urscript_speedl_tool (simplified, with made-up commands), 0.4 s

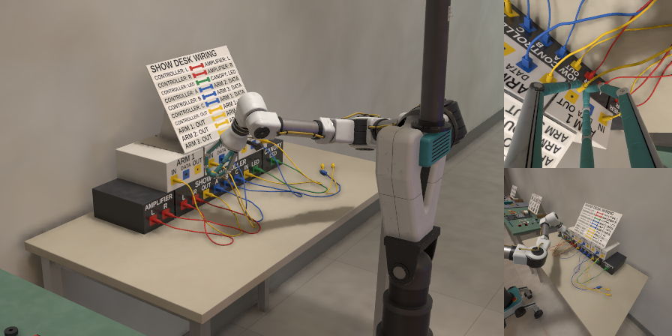R -119 805 2092, -42 84 34, -47 11 -88, 7, tips 0 -19 197, -2 1 197, -8 0 200. Base. Camera 940, 0 35 94, 100 -1 0

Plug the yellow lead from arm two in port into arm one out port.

speedl(in_tool([-0.035, -0.003, 0.022, -0.03, 0.03, -0.03]), a=5)
rq_move(220)
set_thumb([0.000, 0.000, 0.000])
set_index([0.000, 0.000, 0.000])
set_middle([0.000, 0.000, 0.000])
set_base([0.000, 0.000, 0.000])
